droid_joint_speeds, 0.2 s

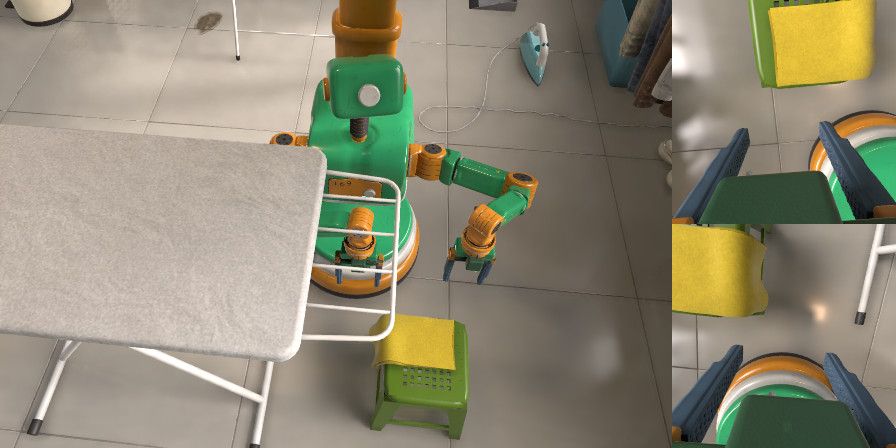R joints 94 1 -73 86 -91 106 -96, 341 29 411, 7 1 -100, 2 -100 -1, 80. L joints 106 69 -78 106 102 -112 40, 327 277 446, 5 -1 -100, 0 -100 1, 69. Torso joints 198. Camera 944 49 1574, -55 -7 -84, -11 99 -1

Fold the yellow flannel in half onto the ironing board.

[0.13, -0.15, -0.39, 0.04, -0.52, -0.56, -0.07, 0.20, -0.23, 0.09, -0.04, 0.02, -0.38, 0.59, -0.23, 0.20, 0.008]
